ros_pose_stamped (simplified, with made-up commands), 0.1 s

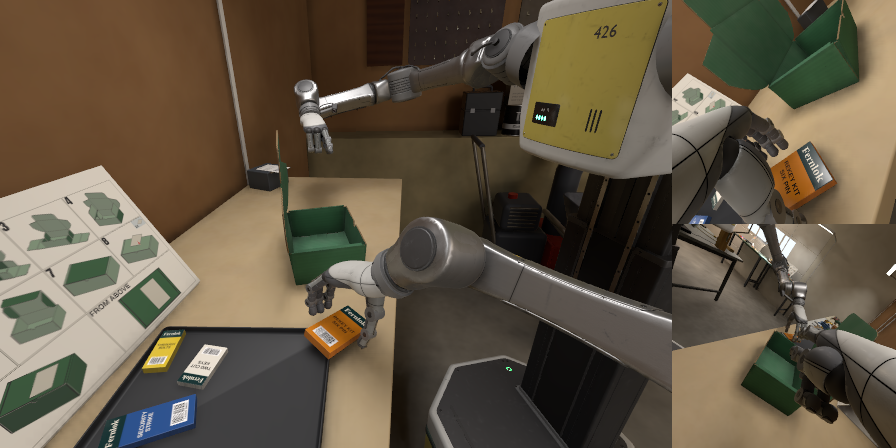R 525 -415 1022, -1 24 -97, 0 97 24, 0, tips 30 105 101, 29 155 105, 5 37 83, -10 34 77. L 568 114 886, 23 -7 -97, -56 80 -19, 77, tips 11 -4 134, 25 -98 135, 7 -98 135, -11 -98 131. Camera 636 527 1263, -14 -89 -43, -98 17 -4
right_pose: {position: {x: 0.5249, y: -0.4153, z: 1.0220}, orientation: {x: 0.000, y: -0.993, z: -0.122, w: 0.003}}
right_gripper: {position: 0.0000}
right_thumb: {thumb_x: 0.0304, thumb_y: 0.1045, thumb_z: 0.1012}
right_index: {index_x: 0.0288, index_y: 0.1546, index_z: 0.1049}
right_middle: {middle_x: 0.0052, middle_y: 0.0368, middle_z: 0.0826}
right_ring: {ring_x: -0.0102, ring_y: 0.0340, ring_z: 0.0768}
left_pose: {position: {x: 0.5678, y: 0.1136, z: 0.8861}, orientation: {x: -0.305, y: 0.944, z: -0.070, w: 0.101}}
left_gripper: {position: 0.0774}
left_thumb: {thumb_x: 0.0110, thumb_y: -0.0042, thumb_z: 0.1335}
left_index: {index_x: 0.0252, index_y: -0.0978, index_z: 0.1351}
left_middle: {middle_x: 0.0067, middle_y: -0.0978, middle_z: 0.1353}
left_ring: {ring_x: -0.0114, ring_y: -0.0980, ring_z: 0.1315}

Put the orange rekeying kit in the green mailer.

right_pose: {position: {x: 0.5250, y: -0.4154, z: 1.0219}, orientation: {x: 0.000, y: -0.993, z: -0.122, w: 0.003}}
right_gripper: {position: 0.0002}
right_thumb: {thumb_x: 0.0301, thumb_y: 0.1046, thumb_z: 0.1013}
right_index: {index_x: 0.0288, index_y: 0.1544, index_z: 0.1050}
right_middle: {middle_x: 0.0052, middle_y: 0.0365, middle_z: 0.0833}
right_ring: {ring_x: -0.0104, ring_y: 0.0336, ring_z: 0.0773}
left_pose: {position: {x: 0.5683, y: 0.1130, z: 0.8852}, orientation: {x: -0.305, y: 0.944, z: -0.070, w: 0.101}}
left_gripper: {position: 0.0775}
left_thumb: {thumb_x: 0.0112, thumb_y: -0.0040, thumb_z: 0.1335}
left_middle: {middle_x: 0.0066, middle_y: -0.0978, middle_z: 0.1359}
left_ring: {ring_x: -0.0113, ring_y: -0.0980, ring_z: 0.1309}
